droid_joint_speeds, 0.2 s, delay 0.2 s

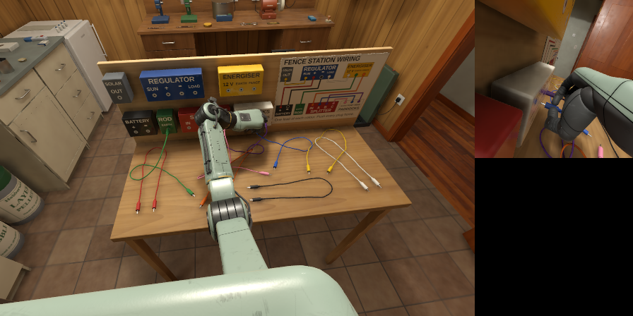R joints -96 48 62 -58 -90 90, 199 752 104, 33 35 -87, 94 -3 34, 0, tips 24 41 129, 25 67 131, 8 53 79, -13 51 70. Torso joints 564. Base. Head 83 48. Camera 39 78 682, 8 66 -74, 99 -12 0

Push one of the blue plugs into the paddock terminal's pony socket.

[0.00, 0.00, 0.00, 0.00, 0.00, 0.00, 1.00, 0.003, 0.011, -0.005, 0.003, -0.008, -0.003, 0.000, 0.003, -0.008, 0.000, 0.005, -0.009, 0.000, 0.000, 0.000, 0.00, 0.00, 0.00]
